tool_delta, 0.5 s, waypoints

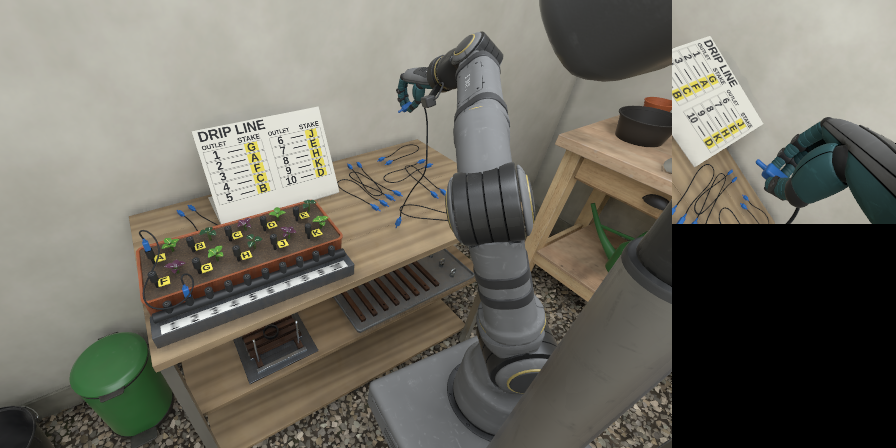R 160 292 786, -3 91 42, -55 -36 75, 8, tips 12 30 104, 17 49 105, 3 50 105. Base. Camera 1544, 0 63 78, 100 0 0

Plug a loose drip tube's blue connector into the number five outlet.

R550449466500500500492t501518493i500488495m501495497 B500500500
